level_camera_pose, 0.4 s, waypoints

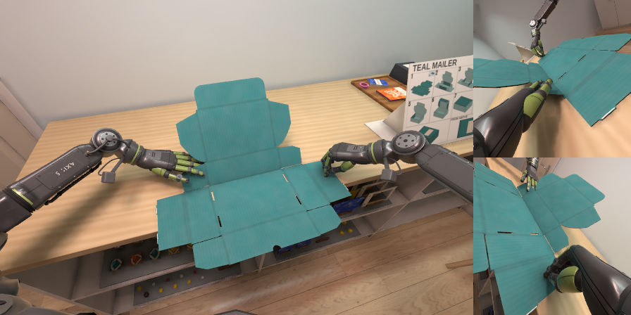R 296 515 431, -15 98 10, -81 -18 55, 0, tips 14 51 121, 24 48 125, 4 50 124, -12 51 122, -28 53 109. L -196 531 404, 19 98 2, -97 19 -14, 31, tips 55 -103 75, 28 -144 96, 2 -154 101, -18 -145 97, -40 -123 85. Base. Head 12 46. Camera 1381, 0 72 70, 100 0 0
R574629358485598510419482555000t500500500i500500500m500500500r500500500l500500500 L451633351519598502403519486031t500500500i500500500m500500500r500500500l500500500 B500500500 E500500

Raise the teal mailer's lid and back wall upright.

R574630357485598510419481556000t505520488i495486493m501493496l500501500 L451633357519598503403519488029i491504503m507499497r500499500
